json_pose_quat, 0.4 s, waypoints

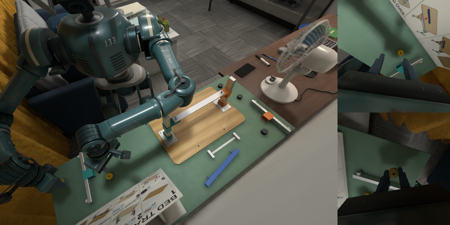R 495 -247 62, 0 0 -100, -63 -78 0, 24. L 478 -24 122, 1 -10 -99, 81 -58 7, 50. Base. Camera 681 184 697, -55 7 -83, 19 98 -4
{"right": {"position": [0.495, -0.247, 0.062], "rotation": [0.001, 0.942, -0.335, -0.001], "gripper": 0.024}, "left": {"position": [0.478, -0.024, 0.122], "rotation": [0.047, 0.889, 0.455, -0.019], "gripper": 0.050}, "base": [0.000, 0.000, 0.000]}

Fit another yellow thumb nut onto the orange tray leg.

{"right": {"position": [0.494, -0.247, 0.060], "gripper": 0.000}, "left": {"position": [0.490, -0.048, 0.097], "rotation": [0.020, 0.764, 0.644, -0.008]}, "base": [0.000, 0.000, -0.001]}
